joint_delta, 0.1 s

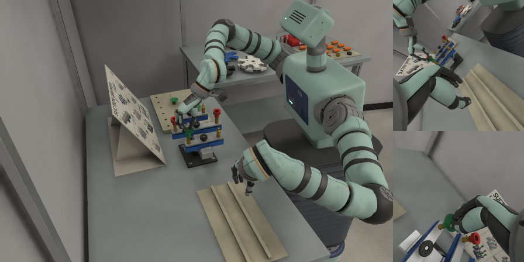R joints 131 28 -94 81 109 -78 95, 553 97 177, 0 0 -100, 98 20 0, 5, tips 12 31 105, 18 48 105, 4 48 105. L joints 39 82 -1 99 157 -115 -14, 441 356 139, 1 0 -100, -13 99 0, 36, tips 13 -15 104, 18 -64 105, 3 -63 105. Torso joints 180. Base. Camera 656 911 750, -13 -80 -58, -98 18 -3

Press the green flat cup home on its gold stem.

R502500500501499499501499t501500500i500500500 L500501501500501500500501t500500500 B500500500
